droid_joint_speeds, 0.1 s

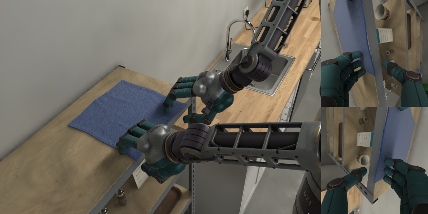R joints 38 2 47 143 -98 45 118, 582 -333 1488, 60 -39 -70, 59 -39 71, 60, tips 0 -42 231, 37 46 235, 0 46 234, -37 46 234. L joints 8 36 33 104 -23 17 -26, 771 -150 1487, 39 -60 -70, -37 59 -71, 73, tips 0 42 232, 37 -57 235, 0 -59 234, -37 -46 235. Torso joints 440. Camera 805 569 2309, -12 -75 -65, -98 21 -6

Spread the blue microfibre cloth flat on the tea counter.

[-0.01, -0.06, 0.00, 0.01, 0.05, -0.03, -0.03, 0.75, 0.000, 0.073, -0.014, 0.000, -0.041, -0.009, 0.000, -0.041, -0.009, 0.000, -0.040, -0.009, 0.01, -0.02, 0.01, 0.01, 0.01, 0.01, 0.00, 0.67, 0.000, -0.007, -0.010, 0.000, 0.037, 0.000, 0.000, 0.042, 0.000, 0.000, -0.044, -0.010, 0.000]
